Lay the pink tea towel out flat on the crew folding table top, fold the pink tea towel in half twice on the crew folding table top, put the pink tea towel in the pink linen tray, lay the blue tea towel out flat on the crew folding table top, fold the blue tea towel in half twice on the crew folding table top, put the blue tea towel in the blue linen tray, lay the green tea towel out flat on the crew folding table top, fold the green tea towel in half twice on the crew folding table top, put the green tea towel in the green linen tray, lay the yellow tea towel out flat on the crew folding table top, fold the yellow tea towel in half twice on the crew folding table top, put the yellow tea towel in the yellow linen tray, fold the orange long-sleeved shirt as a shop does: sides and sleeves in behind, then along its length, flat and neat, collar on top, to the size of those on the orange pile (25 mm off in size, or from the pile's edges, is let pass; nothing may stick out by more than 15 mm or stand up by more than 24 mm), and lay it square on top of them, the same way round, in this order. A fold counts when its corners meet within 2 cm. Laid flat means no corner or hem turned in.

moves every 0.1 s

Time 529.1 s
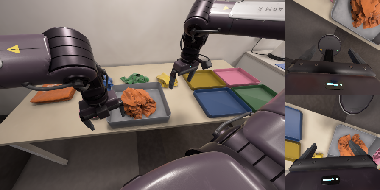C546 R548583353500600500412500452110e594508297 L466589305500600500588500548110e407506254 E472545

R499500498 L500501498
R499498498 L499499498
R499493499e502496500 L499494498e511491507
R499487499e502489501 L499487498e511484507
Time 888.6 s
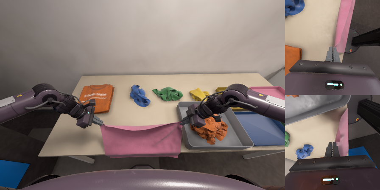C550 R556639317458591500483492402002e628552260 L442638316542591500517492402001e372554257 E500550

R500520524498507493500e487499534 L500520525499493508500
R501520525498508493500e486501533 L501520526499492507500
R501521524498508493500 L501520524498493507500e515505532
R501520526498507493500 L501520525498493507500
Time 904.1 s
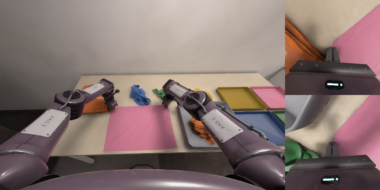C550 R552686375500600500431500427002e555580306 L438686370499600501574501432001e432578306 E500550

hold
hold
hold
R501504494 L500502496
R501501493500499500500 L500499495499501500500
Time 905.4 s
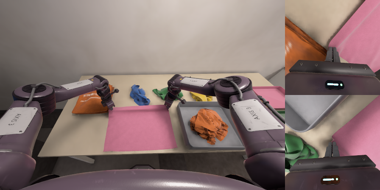C550 R552673365500600500446500416002e576563308 L438673360500600501560500420001e412567302 E500550

R502480475500486500500 L500481474500514500500
R502481475499486500500 L500481474499514501500
R502481476499486500500 L501480475499514501500
R502482476500485500500 L501481475500514500500
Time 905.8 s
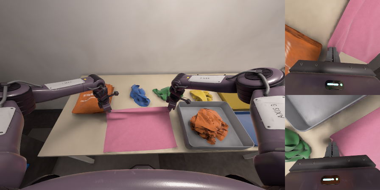C550 R553665356500600500462500407002e587553305 L438664351500600500544501410001e401560297 E500550

R502481475500485500500 L501483474500515500500
R502481473500485499500 L501484473499515500500
R502483474500485499500 L500483474499515500500e488485491
R501484474499485500500 L500483474500515500500
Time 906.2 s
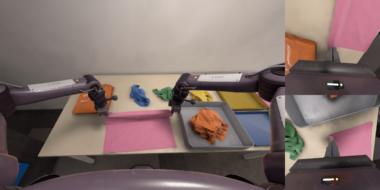C550 R553657344500600500487500401002e596546301 L439656339500600500520500402001e393556292 E500550

R500485474499485500500e516493489 L501485474500515500500
R500488473500485500500 L500489473500515500500
R501496473500485500500 L500496473500516501500
R501505474500484500500e509502493 L501504473500516501500
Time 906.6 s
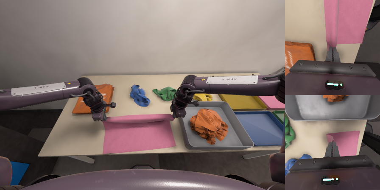C550 R553653333500600500510500400002e603544296 L439652328500600501497501400001e388552286 E500550

R501512473500484500500e509510493 L501511473499516500500
R501515472500484500500e509511493 L500514473499516500500
R501515472500484500500e510513492 L500516472500516500500
R501515472500484500500e510512492 L500516471500516500500
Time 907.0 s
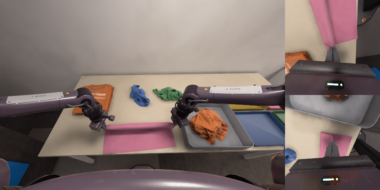C550 R554658323500600500531500405002e608549292 L439657317500600500476500403001e385554282 E500550

R502517473500485500500 L500517473500515500500
R501518476500487500500 L501517476500513500500
R502519478500488500500e504511495 L501518477500512500500
R502519480500488500500e505513494 L501518479500513500500
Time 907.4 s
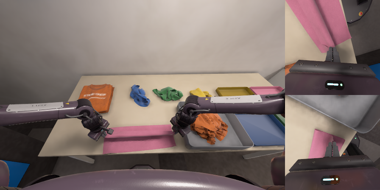C550 R554665313500600500550500413002e610554290 L440665307500600500456500410001e383557280 E500550

R501519479500487500500e503513495 L501519480500513500500
R501518479500488500500 L500518480500512500500
R501518480500489500500e503511495 L500518480501511500500
R501517483500490500500e504513494 L499517483501509500500
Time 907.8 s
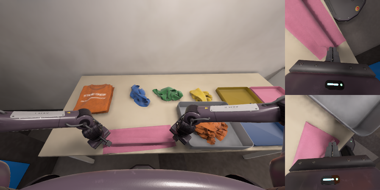C550 R554674303500600500566500425002e612560288 L440673297500600500439500421001e383560279 E500550

R501515487501493500500e502511496 L500515487500507500500e499510495
R500513491501495500500 L500514491500505500500
R500512494500496499500 L500513493500503501500
R501512495500497499500 L500512495500503501500
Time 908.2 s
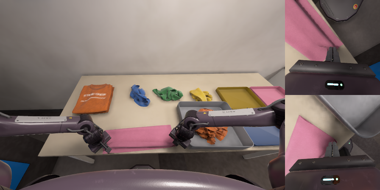C550 R554679300500600500572500430002e612564287 L440679294500600500434500425001e383564278 E500550

R501509497500498500500 L500509496
R501506497 L500505497500501500500
R501503498500499500500
hold
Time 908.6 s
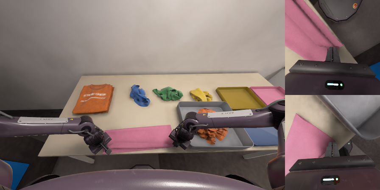C550 R554681299500600500573500432002e611565287 L440680293500600500432500426001e383565278 E500550

L500501499
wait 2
R500499501500501501500 L499499501501499498500
R500496503500502504500 L499497503501498496500
R499491507501504508500 L499492506501495492500
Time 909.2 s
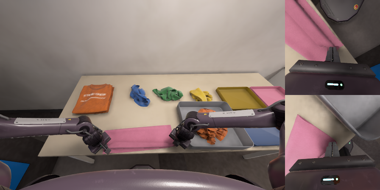C550 R554681300499600500572501431002e613564286 L440680293502600501433502426001e382564276 E500550

R499487512501506510500 L499488509502492489500
R498485514501508512500 L498485511502491487500
R498484514501508513500 L498484513502491486500
R498484515501508514500 L499483514503491485500
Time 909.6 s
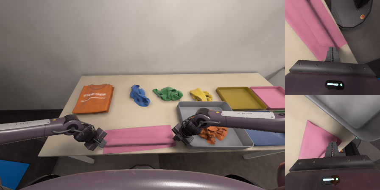C550 R554674306481598502562514423002e620560277 L440674299521598504445515418001e375560265 E500550

R498484516501508514500 L499483514503490485500
R499483516501508514500 L498483515502490485500
R499482515502508514500 L498483515502490485500
R500484515501508514500 L498483515503491485500
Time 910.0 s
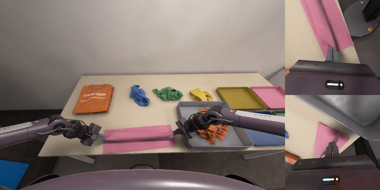C550 R553666313461592507548527417002e625558268 L439666305541590512463529412001e371557253 E500550

R499485516501508513500 L497484515503491486500
R499487519501507511500 L497487516502492488500
R498489521501507511500 L497488518502492489500
R498490522501507511500 L497489520502492489500
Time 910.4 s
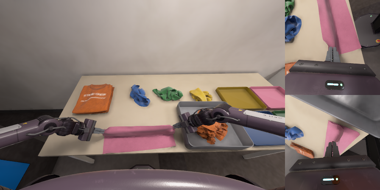C550 R552660322446583513533535412002e627558264 L438659313555581521481537409001e370555248 E500550

R498490522501506510500 L497490520502493489500
R498489522501506510500e499498504 L497490519502493489500
R498490522500506510500 L497490519502493489500
R499489522501506510500 L497490518501493490500
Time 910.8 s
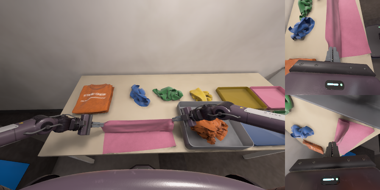C550 R551655332436574519519540410002e626557265 L436654322565570530497541409001e370556247 E500550

R499490520501506509500 L498491516501493491500
R500494514501504506500 L499494512501495493500
R500497508500503504500 L499496507501497496500
L499498502501499498500
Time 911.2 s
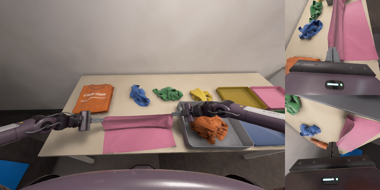C550 R551651338430567524509542410002e626559266 L436651327570562535508542410001e370556248 E500550

hold
hold
hold
hold
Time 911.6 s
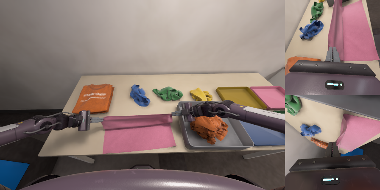C550 R551651339430567524508542409002e626559266 L436651328570561536509542410001e370556248 E500550

hold
R501499500 L500500500
R501497500 L500498500
L500497499
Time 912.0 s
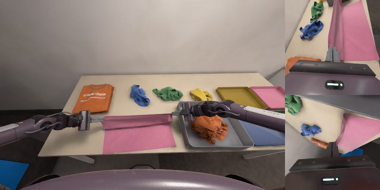C550 R551651339430567524508542409002e626558265 L436650328570561536509542410001e370556248 E500550

R500499499
hold
hold
L500501500
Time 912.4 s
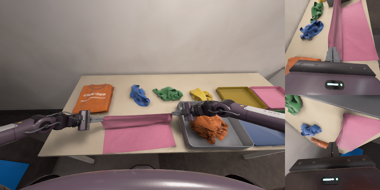C550 R551650339430567524508541409002e626558265 L436650328570562536509542410001e370556247 E500550

hold
hold
L500500499500499500500
hold
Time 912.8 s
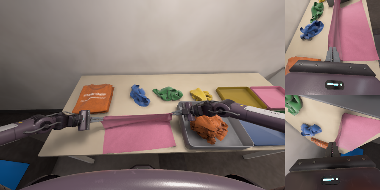C550 R551650339430567524508541409002e626558265 L436650328570562536509542410001e370556247 E500550

hold
hold
hold
hold
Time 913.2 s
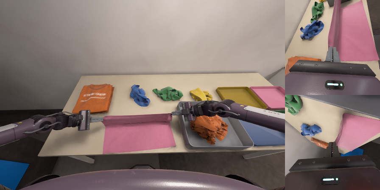C550 R551650339430567524508542409002e626558265 L436650328570561536509542410001e370556247 E500550

hold
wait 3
L499501499
hold
L500501499
